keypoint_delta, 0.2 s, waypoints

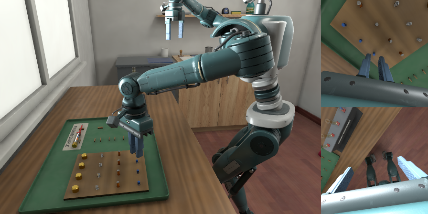R 71 111 1210, 0 100 0, 55 0 84, 110. L -75 390 606, 0 100 0, -67 0 74, 20. Base. Camera 442, 0 38 93, 100 0 0

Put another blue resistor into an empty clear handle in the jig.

R500500500 L499505499504501497498500504 B500500500
